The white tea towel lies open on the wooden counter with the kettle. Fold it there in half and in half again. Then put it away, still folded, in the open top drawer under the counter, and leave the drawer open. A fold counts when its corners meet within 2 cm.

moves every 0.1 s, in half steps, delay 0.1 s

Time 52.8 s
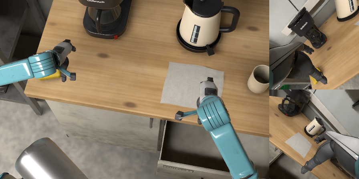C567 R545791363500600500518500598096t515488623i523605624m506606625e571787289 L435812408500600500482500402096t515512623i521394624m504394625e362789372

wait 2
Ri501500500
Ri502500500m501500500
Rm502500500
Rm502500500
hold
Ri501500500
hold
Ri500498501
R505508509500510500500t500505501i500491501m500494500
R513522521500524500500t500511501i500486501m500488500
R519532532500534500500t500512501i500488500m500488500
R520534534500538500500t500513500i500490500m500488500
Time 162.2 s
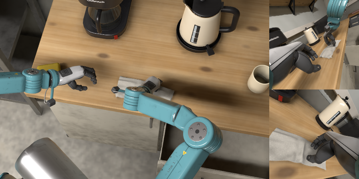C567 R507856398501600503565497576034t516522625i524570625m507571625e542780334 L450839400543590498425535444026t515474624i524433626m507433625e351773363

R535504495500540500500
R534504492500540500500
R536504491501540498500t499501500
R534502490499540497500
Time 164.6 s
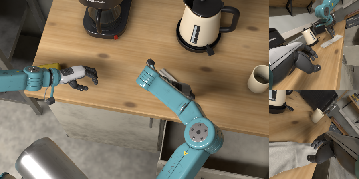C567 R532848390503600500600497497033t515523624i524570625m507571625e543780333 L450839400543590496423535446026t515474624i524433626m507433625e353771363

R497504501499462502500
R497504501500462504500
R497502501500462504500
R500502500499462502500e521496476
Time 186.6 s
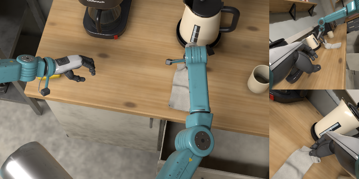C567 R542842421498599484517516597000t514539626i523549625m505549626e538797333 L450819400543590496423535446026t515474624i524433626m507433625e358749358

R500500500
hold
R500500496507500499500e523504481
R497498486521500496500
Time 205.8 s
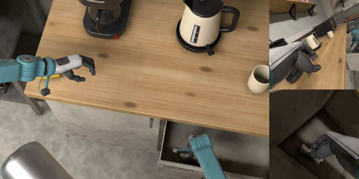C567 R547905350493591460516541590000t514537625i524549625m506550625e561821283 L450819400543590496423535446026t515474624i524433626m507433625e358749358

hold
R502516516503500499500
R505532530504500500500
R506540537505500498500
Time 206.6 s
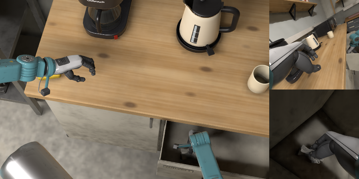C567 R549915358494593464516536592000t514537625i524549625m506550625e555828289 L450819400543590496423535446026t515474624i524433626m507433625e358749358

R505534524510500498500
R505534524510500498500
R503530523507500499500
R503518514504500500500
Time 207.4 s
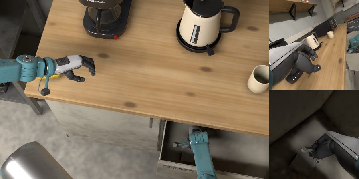C567 R550925366496596473517528595000t514537625i524549625m506550625e548833295 L450819400543590496423535446026t515474624i524433626m507433625e358749358

R501498503503500499500t502517494i498493497m499494496
R502498505504500500500t501505497i501507501m500505499
R502498505504500500500t501488499i501520501m500520500
R500500506504500500500t501481499i502525501m500524500
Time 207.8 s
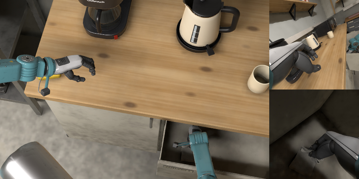C567 R550924367496597474517526595000t514536625i524549625m506551625e549833294 L450819400543590496423535446026t515474624i524433626m507433625e358749358

R500498506507500499500t501479500i500522498m500521500
R500498504t500488500m500511500
R502498505504500500500t500496500i499506499
R501498507506500500500
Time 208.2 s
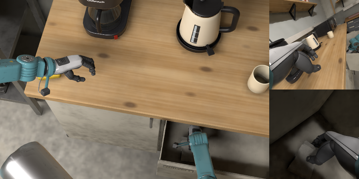C567 R551924368497597478517522596044t515517624i524575625m506576625e549834294 L450819400543590496423535446026t515474624i524433626m507433625e358749358

R500500506507500499500
R502500505505500498500
R501498507504500500500
R501498507504500500500
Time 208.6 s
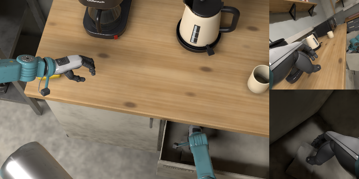C567 R551924369497598482517518597046t515516624i524577625m506577625e549834293 L450819400543590496423535446026t515474624i524433626m507433625e358749358

R500498504507500499500
R500494504507500499500e506494496
R502482505505500498500
R501468507504500500500
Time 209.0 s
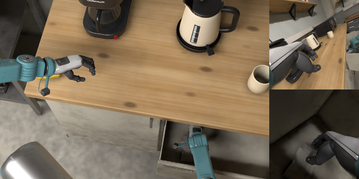C567 R551923371498599486517514597046t515516624i524577625m506577625e549834292 L450819400543590496423535446026t515474624i524433626m507433625e358749358

R500464504504500500500
R500464504504500500500
R501478503
hold
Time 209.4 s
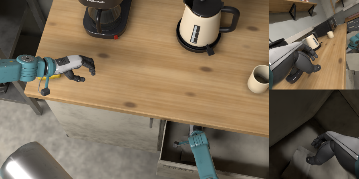C567 R551916372499599489517511598046t515516624i524577625m506577625e552831290 L450819400543590496423535446026t515474624i524433626m507433625e358749358

hold
hold
Re510486508
Re517474516
Re518468520
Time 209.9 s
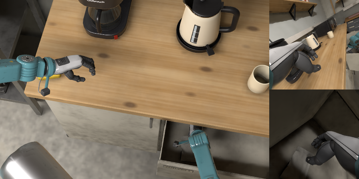C567 R551915372499599490517510598046t515516624i524577625m506577625e553830290 L450819400543590496423535446026t515474624i524433626m507433625e358749358

Re513470521
R500498500e511470522
Re511470522
R500500500e510472524
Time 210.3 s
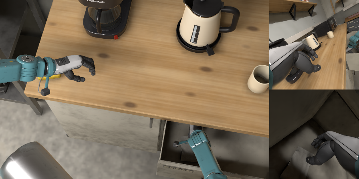C567 R551915372499599490517510598046t515516624i524577625m506577625e556823294 L450819400543590496423535446026t515474624i524433626m507433625e358749358

Re508474523
Re505474524
Re503474525
Re501474524
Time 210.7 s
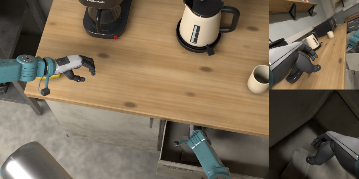C567 R551915372499599490517510598046t515516624i524577625m506577625e558818299 L450819400543590496423535446026t515474624i524433626m507433625e358749358

Re501480520
hold
hold
hold
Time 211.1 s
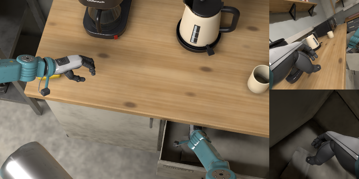C567 R551915372499599490517510598046t515516624i524577625m506577625e558814303 L450819400543590496423535446026t515474624i524433626m507433625e358749358

R493508501500500506500t500504500i500498500m500498500
R484518502500502511500t500506500i500496500m500495500
R480524502501502513500i500496500
R480526501500502515500t500501500i499500500m500501500
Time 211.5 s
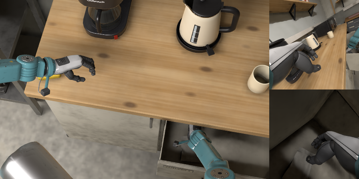C567 R550917373495599490517511598041t515519624i524576625m506575625e557815304 L450819400543590496423535446026t515474624i524433626m507433625e358749358

R482524501500502515500t500504500i500498500m500499500
R483524504501502513500t500501500m500498500
R488522502t500503500i500499500m500498500
R493518501501500503500t500508498i499496499m500495499
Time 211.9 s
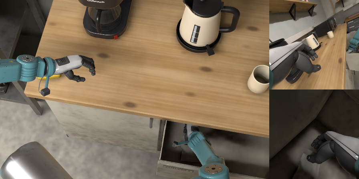C567 R545922373484598490518513598035t515523624i524573625m506573625e554817308 L450819400543590496423535446026t515474624i524433626m507433625e358749358

R496516500501500503500t500499500i500499500m500499500
R498516499
R500516500
R500516500
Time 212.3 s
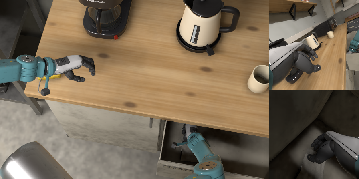C567 R544926373482598491518512598032t515524624i524571625m506571625e551819310 L450819400543590496423535446026t515474624i524433626m507433625e358749358

hold
R500504500
hold
hold
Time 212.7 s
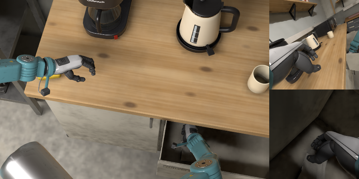C567 R544928373482598491517512598034t515523624i524571625m506571625e549820312 L450819400543590496423535446026t515474624i524433626m507433625e358749358

hold
R484506496503498499500
R489506495507498494500
R510498498508500490500
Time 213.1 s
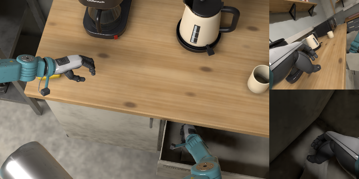C567 R542929372483598492517511598034t515523624i524571625m506571625e549821310 L450819400543590496423535446026t515474624i524433626m507433625e358749358

hold
R503498503501500498500t500501500
R500500504498496499500t500505499i500498500m500498500
R500502504497494501500t500502500
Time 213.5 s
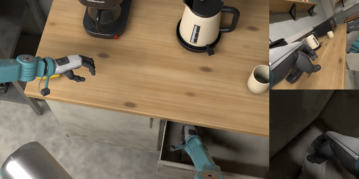C567 R544928373487599494517508598033t515523624i524571625m506571625e551825304 L450819400543590496423535446026t515474624i524433626m507433625e358749358

R501500507497494501500t500503500i500496500m500496500
R498502506497494501500t500503500i500496500m500496500
R498502506497494501500t500503500i500496500m500496500
R500502504496494500500t500503500i500496500m500496500
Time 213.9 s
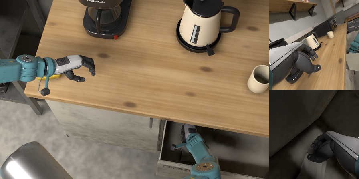C567 R544929374486599492512510599025t516527624i524567625m506567625e549822310 L450819400543590496423535446026t515474624i524433626m507433625e358749358

R506498507496494500500t500503500i500496500m500497500
R506496507t499500500i500501500m500499500e474480541
R505496504498498499500t500506499i500498499m500497499
Rt501511497i499495499m500495498
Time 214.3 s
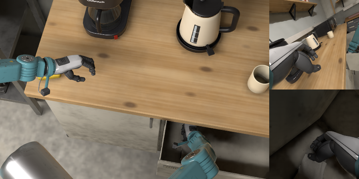C567 R545928375486598490509512599020t515529624i524564625m506563625e544817320 L450819400543590496423535446026t515474624i524433626m507433625e358749358

R501502498t500500501i500499501m500500501
Rt500499500i500501500m500500501
R499500497t499500500i500501500m500499500
R499494497t500501500m500499500
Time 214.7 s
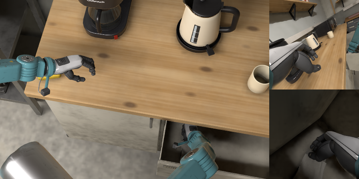C567 R545928375487598489509512599014t516533624i524562625m506561625e543817321 L450819400543590496423535446026t515474624i524433626m507433625e358749358

R500490496t500496501i500503501m500504500
R500492496t500488502i500509501m500511501
R499496493t500488501
R500498489
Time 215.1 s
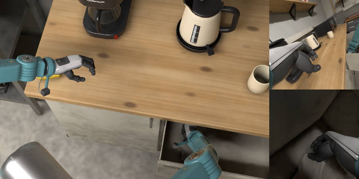C567 R545927374487598489509512599026t515527625i523568626m506568625e546816319 L450819400543590496423535446026t515474624i524433626m507433625e358749358

R499498491
R500504494
R500512496
R498516499
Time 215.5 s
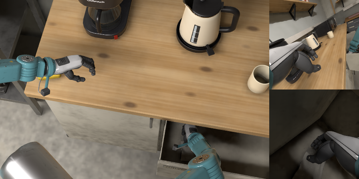C567 R545927372487598489509512599034t515522625i523571626m506571626e548816315 L450819400543590496423535446026t515474624i524433626m507433625e358749358

R499514502
R500508500
hold
Rm500501500
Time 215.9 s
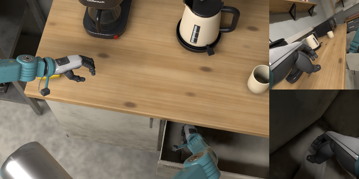C567 R545929373487598489509512599034t515522625i523571626m506571625e546818317 L450819400543590496423535446026t515474624i524433626m507433625e358749358

hold
Rt500501500
R500502500m500499500
R499504502i500498500e498508495
R499506502t500503499i500497499e497508497
R501504503t500509498i500495499m500497499
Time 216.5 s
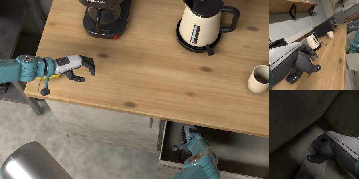C567 R544930373487599489509512599033t515523625i523570626m506570625e545819317 L450819400543590496423535446026t515474624i524433626m507433625e358749358

R501504503t501514497i500493499m500495499
R501504503t501513497i499494499m500495499
R501502503t501509498i499495499m500495499
R500502504t500506499i500496499m500496499
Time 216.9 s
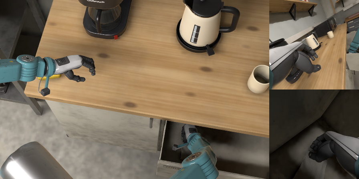C567 R545930374487599489509512599012t516536621i523563624m506565624e544819318 L450819400543590496423535446026t515474624i524433626m507433625e358749358

Ri500497499m500496499
R499500502t500503500i500497500
Rt500501500m500498500
Rt499496502i500501501m500501502
Rt499494502i501502501m500502502
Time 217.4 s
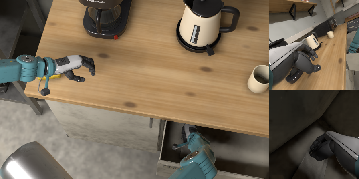C567 R545930374487598489509512599004t516541621i523559624m506560623e543819319 L450819400543590496423535446026t515474624i524433626m507433625e358749358

Rm500501501
Rt500498501i500500501
Rt500499501m500501501
R500500500t500498501
R500498500
